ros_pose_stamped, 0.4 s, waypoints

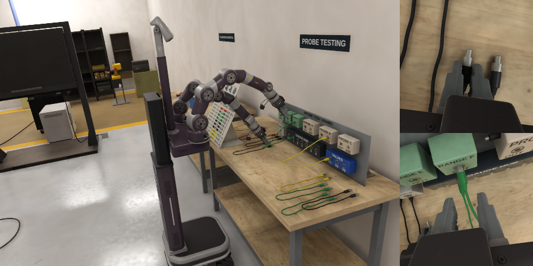R 642 -157 270, 55 -5 -84, -10 -100 0, 28. L 596 9 25, 55 0 -84, 0 -100 0, 13. Base. Camera -333 -1707 867, 24 90 -35, 95 -29 -10
right_pose: {position: {x: 0.6417, y: -0.1567, z: 0.2697}, orientation: {x: 0.957, y: -0.047, z: 0.285, w: 0.013}}
right_gripper: {position: 0.0284}
left_pose: {position: {x: 0.5962, y: 0.0086, z: 0.0247}, orientation: {x: 0.958, y: 0.001, z: 0.286, w: 0.002}}
left_gripper: {position: 0.0132}
base: {forward: 0.0000, left: 0.0000, turn_left: 0.000}

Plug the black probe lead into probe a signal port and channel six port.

right_pose: {position: {x: 0.6142, y: -0.1210, z: 0.2310}, orientation: {x: 0.957, y: -0.047, z: 0.286, w: 0.013}}
left_pose: {position: {x: 0.5942, y: 0.0230, z: 0.1051}, orientation: {x: 0.959, y: 0.021, z: 0.283, w: -0.005}}
left_gripper: {position: 0.0003}
